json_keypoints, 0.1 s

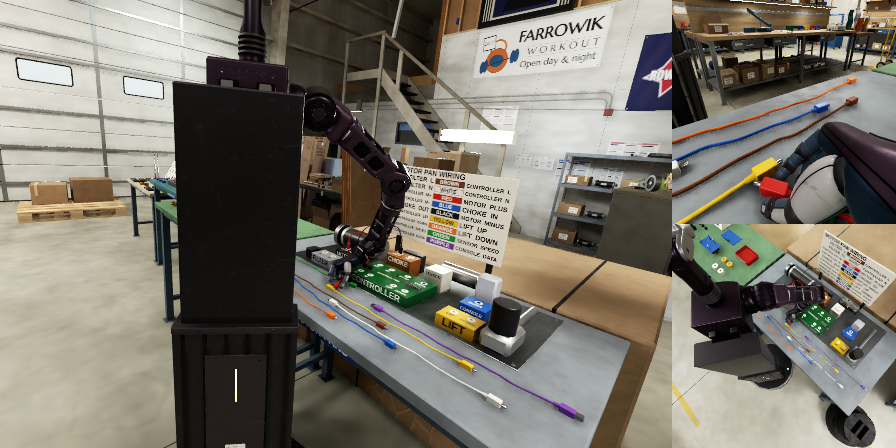R 180 -275 12, -58 25 -77, 40 92 0, 9, tips 13 23 105, 13 54 105, 5 36 62, -8 34 55, -18 33 50. Base. Camera -797 -91 463, 96 -16 -24, -15 -99 8
{"arm": {"points": [250.3, -305.2, 104.2, 174.3, -288.4, 11.7, 186.0, -261.5, 11.6], "thumb": [13.2, 23.5, 104.6], "index": [13.0, 54.5, 105.2], "middle": [5.2, 36.4, 62.5], "ring": [-8.3, 33.7, 55.5], "little": [-18.0, 32.7, 50.2]}, "base": [0.0, 0.0, 0.000]}

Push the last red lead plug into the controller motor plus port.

{"arm": {"points": [250.4, -305.0, 103.1, 175.6, -285.5, 10.6, 185.1, -263.8, 10.5], "thumb": [12.8, 28.5, 104.6], "index": [13.0, 50.7, 105.1], "middle": [5.1, 36.4, 62.5], "little": [-17.8, 32.7, 50.4]}}
